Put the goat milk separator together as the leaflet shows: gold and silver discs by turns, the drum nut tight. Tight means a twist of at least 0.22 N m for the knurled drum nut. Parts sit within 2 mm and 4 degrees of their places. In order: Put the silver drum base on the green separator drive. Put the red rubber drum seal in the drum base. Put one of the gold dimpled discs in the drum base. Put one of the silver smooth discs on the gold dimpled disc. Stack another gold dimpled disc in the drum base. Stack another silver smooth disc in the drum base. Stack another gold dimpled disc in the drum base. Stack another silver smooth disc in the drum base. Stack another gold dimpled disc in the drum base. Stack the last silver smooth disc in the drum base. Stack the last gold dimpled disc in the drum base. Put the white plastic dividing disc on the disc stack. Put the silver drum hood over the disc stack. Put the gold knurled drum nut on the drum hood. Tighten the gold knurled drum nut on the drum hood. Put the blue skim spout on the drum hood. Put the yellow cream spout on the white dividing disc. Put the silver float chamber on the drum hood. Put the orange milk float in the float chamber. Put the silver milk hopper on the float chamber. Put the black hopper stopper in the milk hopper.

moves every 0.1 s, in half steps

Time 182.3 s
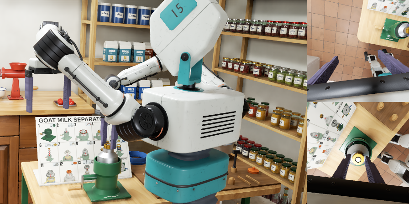C511 R466634654500600500583500444046e534537667 L417585594500600500573500569128e437526522

R501500502500392500500
R500500500500392500500
R500500500500392500500
R499500498500392500500e503518513
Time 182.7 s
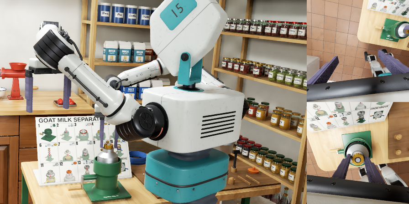C511 R466634654500600500597500523046e535543672 L417585594500600500573500569128e437526522

R500500500500392500500
R500500500498392501500
R500500500498392501500
R500502500500392500500
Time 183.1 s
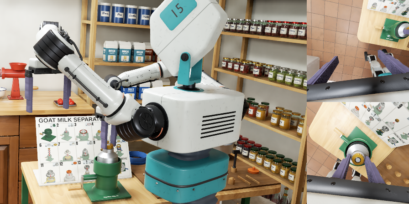C511 R466634654500600499549500587046e536548675 L417585594500600500573500569128e437526522

R502502499500392500500
R500500500500392500500e505512509
R500500500500392500500
R500500500500392500500
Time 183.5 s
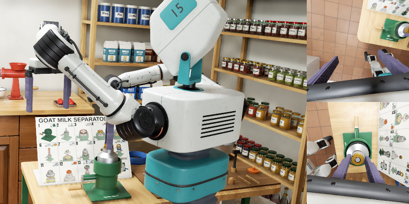C511 R466634654501600500469500595046e536552677 L418585594500600500573500568128e437526522

R500502500500392500500
R500500500500392500500
R502500499500392500500
R500500500498392501500e502512506
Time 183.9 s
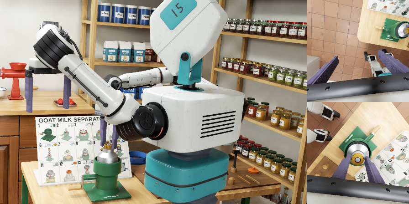C511 R466634654500600500409500542046e536556679 L417585594500600500573500569128e437526522

R500500500500392500500
R500498500500392500500
R502500499500396500500
R500502500500420500500
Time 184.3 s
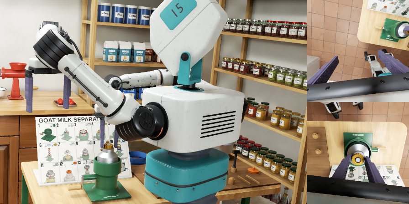C511 R466634654500600500407500463046e536559681 L417585594500600500573500569128e437526522

R500500500500446500500
R500500500500472500500
R500500500
hold
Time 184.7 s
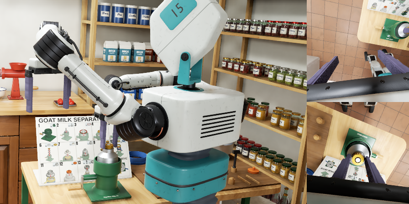C511 R466634654500600500420500441046e536560681 L417585594500600500573500569128e437526522

R500500500500500500460
R500500500500500500460
R500500500500500500460
hold
R500500500500500500467
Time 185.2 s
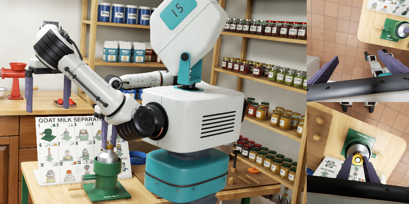C511 R466634654500600500420500440033e536560681 L417585594500600500573500569128e437526522

hold
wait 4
R500500500500542500500
R500500500500586500500e498484494
R500500500500600500500
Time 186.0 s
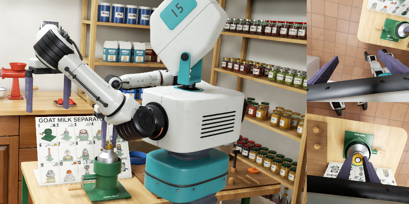C511 R466634654500600500405500469033e536558680 L417585594500600500573500569128e437526522

R500500500500600500500
R500500500500600500500
R500500500499600498500
R500500500499600498500e497482492
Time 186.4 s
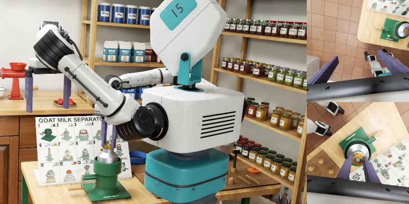C511 R466634654500600500410500543033e536556679 L417585594500600500573500569128e437526522

R500500500500600500500
R500500500500600500500
R500500500499600498500
R500500500499600498500
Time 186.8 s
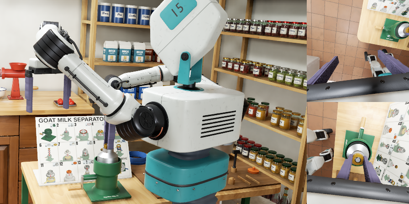C511 R466634654500600500464500593033e536552678 L417585594500600500573500569128e437526522

R500500500500600500500
R500500500500602500500e498478488
R499500498500602500500
R499500498500600500500
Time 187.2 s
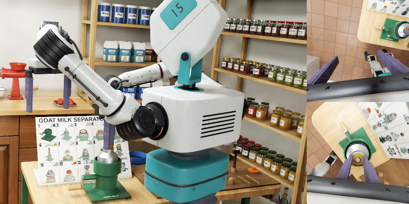C511 R466634654500600500540500592033e536548676 L418585594500600500573500569128e437526522

R499500498500600500500
R499500498498600501500
R499500498498600501500
R499500498500600500500e496476482
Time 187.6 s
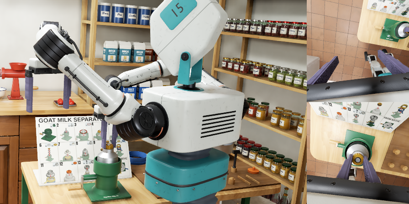C511 R466634654500600500592500539033e535544673 L418585594500600500573500569128e437526522

R499500498500596500500
R499500498498576501500
R499500498498554501500
R498500501500532500500
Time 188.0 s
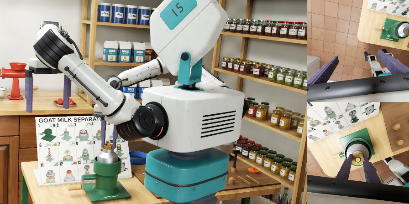C511 R466634654500600499599500486035e535541670 L417585594500600500573500569128e437526522

hold
hold
R498500501500468500500
R498500501500436500500
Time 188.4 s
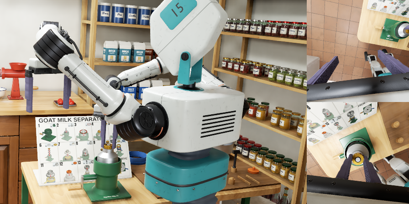C511 R466634654500600500600500491034e535541671 L418585594500600500573500569128e437526522

R500500500500450500500
R500500500
hold
hold
